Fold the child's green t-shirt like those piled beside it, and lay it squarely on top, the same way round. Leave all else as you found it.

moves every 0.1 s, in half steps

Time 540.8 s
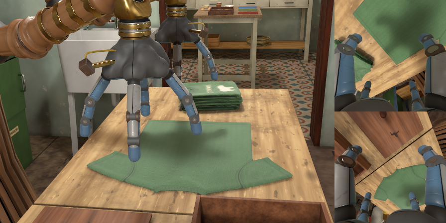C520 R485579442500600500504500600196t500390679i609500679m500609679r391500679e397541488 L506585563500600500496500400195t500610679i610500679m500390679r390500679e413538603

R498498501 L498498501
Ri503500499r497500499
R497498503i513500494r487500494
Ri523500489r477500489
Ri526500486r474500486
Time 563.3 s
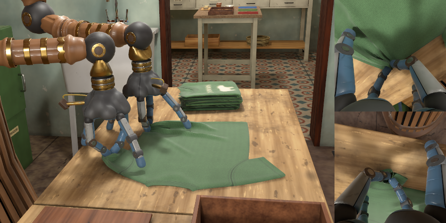C520 R458622509503600496571500571000t500488674i623500674m500507672r379500674e353541499 L482623555505600499483500401001t500512674i623500674m500492673r376500673e390543611

Ri495500502r507500503 Li495500502r507500504
Ri494500503r504500502 Li496500502r507500503
Ri493500503 Li496500502
Li496500502
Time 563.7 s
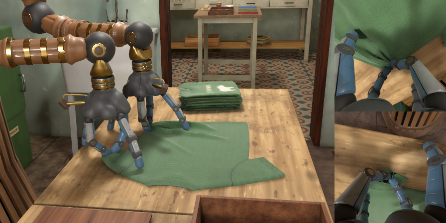C520 R458622509503600496571500571000t500488674i621500675m500507672r384500677e353541499 L482623555504600499483500401001t500512674i618500676m500492673r379500674e391543611

Li497500501r505500503
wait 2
R500488500502498499500 L500496500500502497500r505500502
R500476500 L500490500500504497500r504500502
R501468502502496499500e499500506 L501484502499506498500r504500502
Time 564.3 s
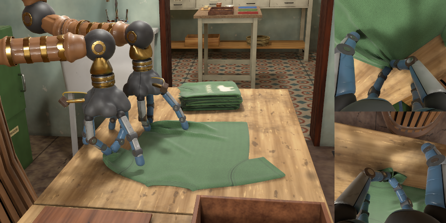C520 R459620509503600497570499571000t500488674i616500677m500507672r384500677e353541499 L482622555504600499482500402001t500512674i615500677m500492673r383500676e391543611

R501464502500494500500e502500506 L501480502500506500500
R503464500501492502500 L503478500501506502500r501500500
R506462501501490502500 L506478498501506502500
R510462500501490502500 L509480498500504503500
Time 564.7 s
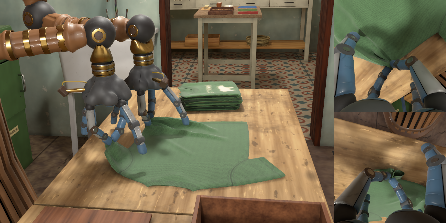C520 R460612509503600499566499575000t500488674i616500677m500507672r384500677e354541499 L483617555503600499477500403001t500512674i615500677m500492673r385500677e392543610

R514462499503488503500 L510480500500502503500
R517464496501486504500 L511482501501500504500
R517466496500488503500 L511484501
R519472498500490503500 L511486501
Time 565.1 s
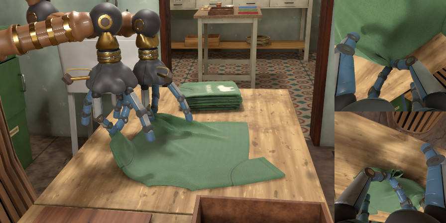C520 R464604508501600500558500581000t500488674i616500677m500507672r384500677e359542498 L486614555501600499477500403001t500512674i615500677m500492673r384500677e395542609

R514480499500490503500 L508488501501500502500
R507490499
hold
hold
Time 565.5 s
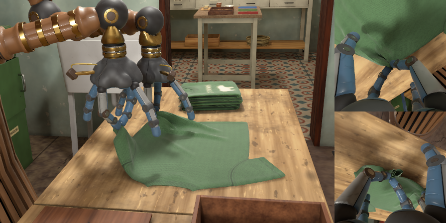C520 R466601508500600500555500584000t500488674i616500677m500507672r384500677e363543498 L487612555500600500477500403001t500512674i615500677m500492673r384500677e397542608

L498498501
R498498501
hold
hold
R506492498500496500500 L503496500
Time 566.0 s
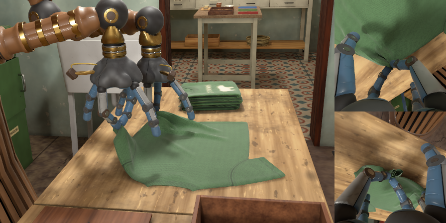C520 R466601508500600500555500584000t500488674i616500677m500507672r384500677e363543498 L487612555500600500477500403001t500512674i615500677m500492673r384500677e397542608

R515484496501492502500 L508490501500500503500
R523482494501490502500 L514486501
R529482494500488503500 L517486502500500503500
R532482495501486504500 L518486500501500502500
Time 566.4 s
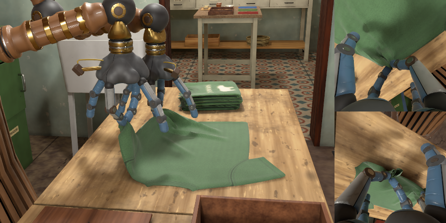C520 R470598507499600500550500587000t500488674i616500677m500507672r384500677e369543498 L489610555499600500477500403001t500512674i615500677m500492673r384500677e401542606

R536482496503484503500 L518488500503500503500
R537484495501484502500 L518490500501500504500
R536486494500482503500 L520492499500500503500
R539488494501482504500 L518496500501500504500
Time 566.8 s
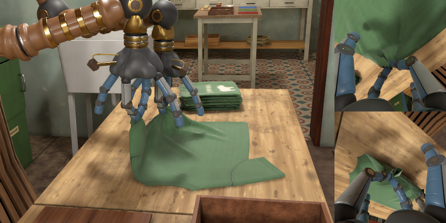C520 R478595505496600501538501592000t500488674i616500677m500507672r384500677e380543497 L494608554496600501477500403001t500512674i615500677m500492673r384500677e406540604

R543494493503484503500 L521500501501500504500
R544502490503484503500 L523502502501500504500
R544508490501484504500 L523500502501500504500
R541512490502484506500 L521502501501500504500
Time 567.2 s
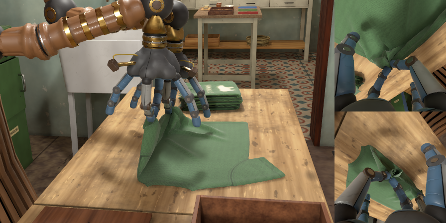C520 R489595503492600502524500597000t500488674i616500677m500507672r384500677e392543496 L500609555492600502477500403001t500512674i615500677m500492673r384500677e413538601

R540514488504486505500 L521504501501500504500
R536514491503486503500 L520504499501500504500
R535514495501488502500 L517504499501500504500
R529514497501490502500 L513506500
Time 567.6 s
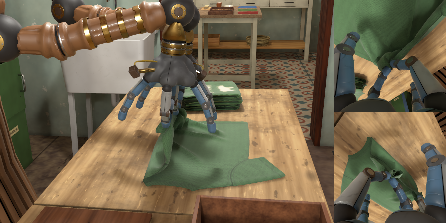C520 R498599501488599503514499599000t500488674i616500677m500507672r384500677e402541495 L504610554488599503477500403001t500512674i615500677m500492673r384500677e419536599

R522512498501492502500 L511504501500500503500
R511506501 L504502502
R501500502500498500500
hold
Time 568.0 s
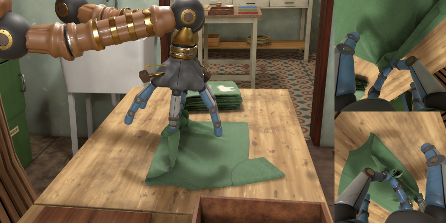C520 R501601501486599503510498600000t500488674i616500677m500507672r384500677e406540495 L506611554486599503477500403001t500512674i615500677m500492673r384500677e422535598

hold
hold
hold
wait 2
R490492503500504497500 L493498501500500497500
